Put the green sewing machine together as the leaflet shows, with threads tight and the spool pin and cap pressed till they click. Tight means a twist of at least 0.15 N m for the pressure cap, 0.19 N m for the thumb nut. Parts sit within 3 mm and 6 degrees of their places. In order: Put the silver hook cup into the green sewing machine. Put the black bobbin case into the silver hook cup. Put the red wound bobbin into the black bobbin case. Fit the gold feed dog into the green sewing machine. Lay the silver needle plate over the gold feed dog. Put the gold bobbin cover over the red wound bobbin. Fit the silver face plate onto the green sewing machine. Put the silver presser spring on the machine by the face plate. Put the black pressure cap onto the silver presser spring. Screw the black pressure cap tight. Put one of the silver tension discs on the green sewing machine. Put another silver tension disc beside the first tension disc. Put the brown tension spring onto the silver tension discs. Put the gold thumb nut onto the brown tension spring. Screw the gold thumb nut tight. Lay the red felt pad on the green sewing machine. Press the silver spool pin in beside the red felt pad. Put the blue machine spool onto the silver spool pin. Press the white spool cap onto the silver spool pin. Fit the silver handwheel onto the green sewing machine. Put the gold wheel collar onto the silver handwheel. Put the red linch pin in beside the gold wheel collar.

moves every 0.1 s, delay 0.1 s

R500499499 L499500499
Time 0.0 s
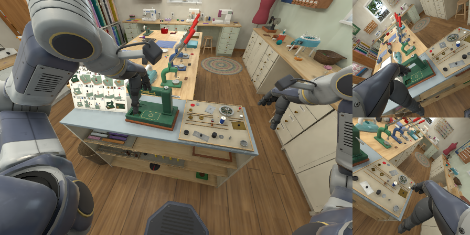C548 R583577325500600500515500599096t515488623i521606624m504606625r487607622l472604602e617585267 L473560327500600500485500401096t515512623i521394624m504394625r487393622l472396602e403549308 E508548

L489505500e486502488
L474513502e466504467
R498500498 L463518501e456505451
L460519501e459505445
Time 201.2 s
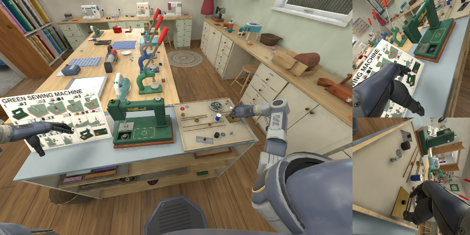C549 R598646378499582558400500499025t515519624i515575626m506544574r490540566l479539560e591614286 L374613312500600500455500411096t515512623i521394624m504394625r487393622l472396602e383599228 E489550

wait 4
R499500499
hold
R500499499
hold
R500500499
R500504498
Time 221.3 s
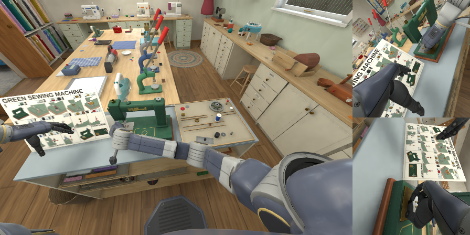C549 R429642340512585552406493533001t518535606i519558608m507545563r490543556l478541551e525614299 L374613312500600500455500411096t515512623i521394624m504394625r487393622l472396602e384599229 E489550

hold
hold
Rt502508496i502490493
hold
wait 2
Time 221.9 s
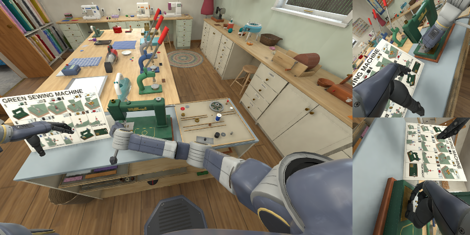C549 R429642341512584552406493534001t519535606i521558608m507545563r490543556l478541551e525614299 L374613312500600500455500411096t515512623i521394624m504394625r487393622l472396602e384599229 E489550

hold
Li499500500m500507500r500502500
Li497500500m500533494r500520501l501508504
Li495500500m501556473r501552487l503537506
Li495500500m502551457r502563458l507561486
Lm502528460r502543447l506555457
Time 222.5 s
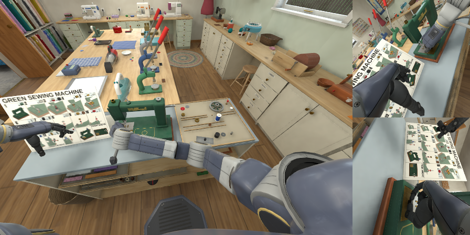C549 R429642341512584552406493534001t519535606i521558608m507545563r490543556l478541551e524614299 L374613312500600500455500411076t515512623i517395624m505448601r488445608l474434608e384599229 E489550

Lm501508478r502515460l504527453
Lm501503491r501501486l501504471
Lm500501494r500500498l500499493
Lm500500496r500500497l501500497
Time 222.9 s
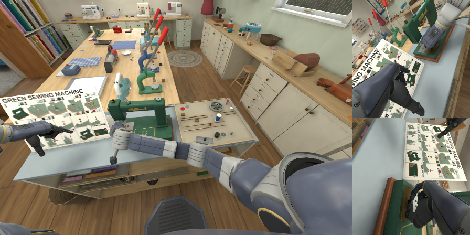C549 R429642341512584552406493534001t519535606i521558608m507545563r490543556l478541551e524614299 L374613312500600500455500411072t515512623i515395624m506457577r490460570l479461561e384599229 E489550

Lr500499497
Lr500500498
Rt500504499i499494497 Lt500492502i500514502r500500499
Rt500500499i500499500 Lt500488501i500517498
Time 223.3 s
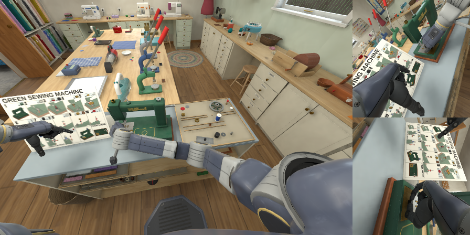C549 R429642341512584552406493534001t519535606i521558608m507545563r490543556l478541551e524614299 L374613312500600500455500411072t515512623i515395624m506456574r490460567l479461560e384599229 E489550

Rt500498500i500501500 Lt500489501i500515496
Rt501497500i501503500 Lt500490498i500512486
Rt501495502i501504500 Lt500491494i501512485
Rt500492501i500509500m500499503r500499502l500499501 Lt500488486i501511488
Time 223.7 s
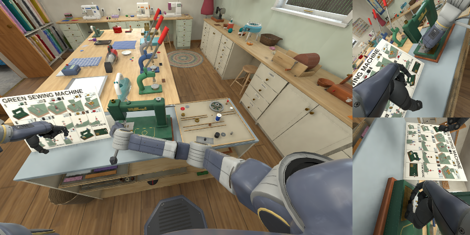C549 R429642341512585552406493534005t519533606i521560608m507545563r490543556l478541551e525614299 L374613312500600500455500411042t515496623i515420613m506456574r490460567l479461559e384599229 E489550

R501500499t499490502i498508500m500499506r500499504l501497503 Lt500489484i501510495
Rt498491502i497505500l500498505 Lt501489488i501509499
Rt498493501m500500506r500499506l500499503 Lt501488494i501505500
Ri498500500m500500506l500500502 Lt501489498i500503500
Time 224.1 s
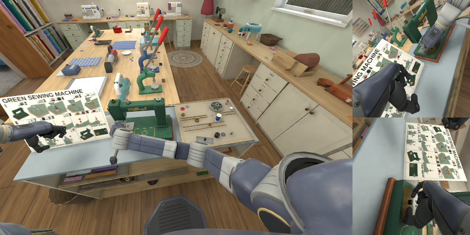C549 R429642341512585552406493534017t517524607i518568608m507544569r490541561l478539555e524614299 L374613312500600500455500411022t516481607i517431608m506456574r490460567l479461559e384599229 E489550

Rt499497500r500499505l501500502 Lt500496499i501506498m500500499r500500499l500499499
Rt500499500r500500502 Lt500502500i500501500m500501500l500499500
Rt500500499r500500502 Lt500501500m500501500
Rt501501500m500500501l500500502 Lt500499499i500501500m500500501
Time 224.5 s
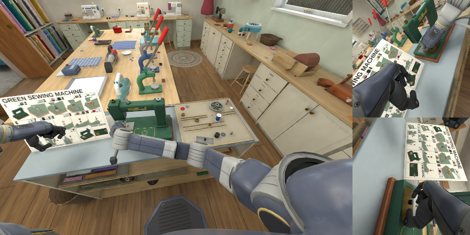C549 R429642341512585552406493534019t516522607i517568608m507544573r490540565l479539557e524614299 L374613312500600500455500411017t517477606i517434607m506457574r490460566l479461559e384599229 E489550

Rt501502500 Lt501490497i502509496m500500498r500499498l500500498
Rl500500502 Lt500498500i500501500m500499500r500499500l500501500
Rt501502500 Lt500499501i499497501r500500501
Rt501502500
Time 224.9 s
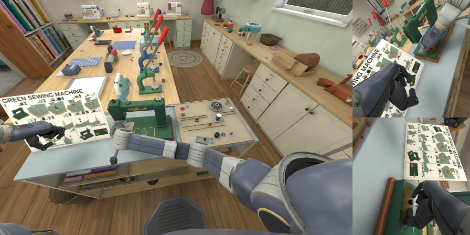C549 R429642341512585552406493534017t516524606i517568608m507544574r490540566l479539559e524614299 L374613312500600500455500411012t517473606i518436607m506456574r490459565l479461559e384599229 E489550

Rt502502500 Ll500500501
hold
R501497499
R501493498
R503488495t500501500
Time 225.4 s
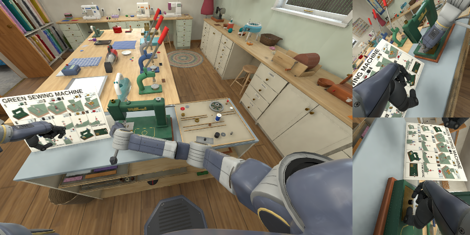C549 R429642341512585552406493534015t518526606i517568608m507544574r490540566l479539559e524614299 L374613312500600500455500411014t517473606i517433607m506456574r490460566l478461560e384599229 E489550

R508485490e504499503
R516484485
R525484479
R534486480 L504499498
